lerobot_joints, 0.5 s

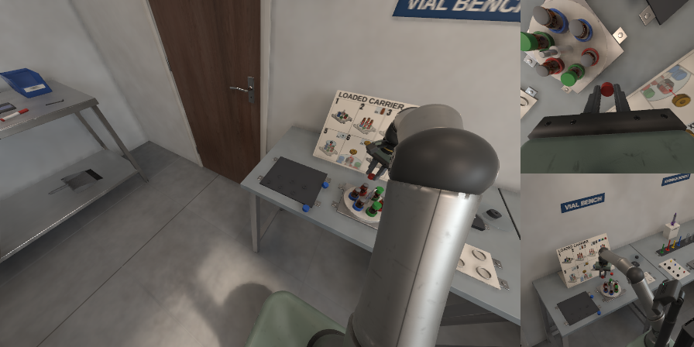R joints -23 32 -27 82 15 68 33, 610 49 77, 0 0 -100, 62 78 0, 23. Torso joints 405. Base. Camera 2 191 557, 60 35 -72, 50 -86 0
{"j1.pos": -23.0, "j2.pos": 32.5, "j3.pos": -27.0, "j4.pos": 82.4, "j5.pos": 15.2, "j6.pos": 68.5, "j7.pos": 32.7, "grip.pos": 21, "t1.pos": 404.6, "forward.pos": 0.0, "left.pos": 0.0, "turn_left.pos": 0.0}

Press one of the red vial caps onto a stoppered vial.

{"j1.pos": -28.4, "j2.pos": 22.1, "j3.pos": -28.0, "j4.pos": 92.9, "j5.pos": 11.0, "j6.pos": 67.8, "j7.pos": 36.6, "grip.pos": 13, "t1.pos": 404.5, "forward.pos": 0.0, "left.pos": -0.2, "turn_left.pos": 0.0}
